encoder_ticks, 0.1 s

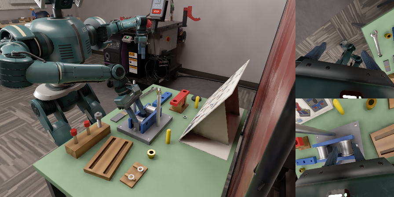R joints 93 29 -104 100 -109 60 -99, 524 -51 83, 37 19 -91, -1 -98 -21, 44. L joints 95 116 -79 136 -80 102 -114, 210 430 181, 0 0 -100, 71 -71 0, 110. Torso joints 352. Base. Camera 897 -572 522, -47 74 -49, 84 54 1
3104,2375,870,3184,807,2736,916,44,3131,3373,1154,3599,1140,3214,749,110,352,0,0,2048

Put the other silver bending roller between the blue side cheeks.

3129,2393,885,3200,836,2756,901,46,3131,3372,1154,3599,1141,3214,750,110,352,0,0,2048
